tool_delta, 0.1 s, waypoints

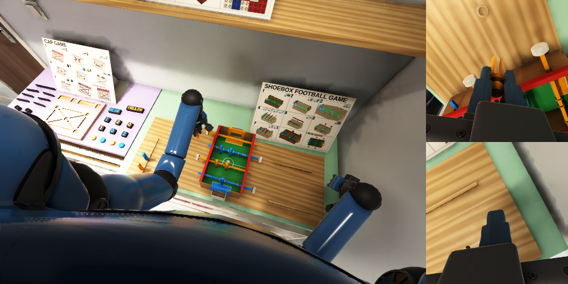R 479 727 211, 29 87 41, 83 -1 -56, 0. L -77 759 466, -1 100 0, 83 1 56, 17. Base. Camera 923, 0 88 48, 100 0 0

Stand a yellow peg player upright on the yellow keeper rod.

R500499500501499499501 L472552493500500475483 B500501500
